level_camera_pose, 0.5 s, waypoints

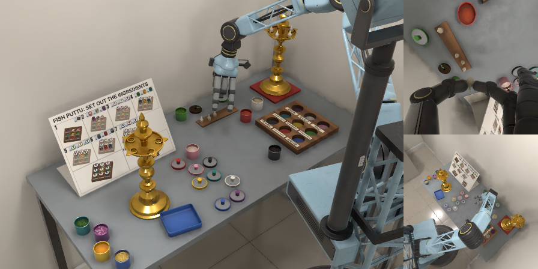R 68 1119 1653, -21 98 -4, 17 -1 -99, 8, tips 0 -18 158, 30 106 171, 0 13 160, -30 101 174. Base. Camera 1284, 0 63 78, 100 0 0
R517780663479598496517499401008t500500500i500500500m500500500r500500500 B500500500

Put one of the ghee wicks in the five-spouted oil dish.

R507762638480598494519498402000t500506497i500493504m500493496r500495503
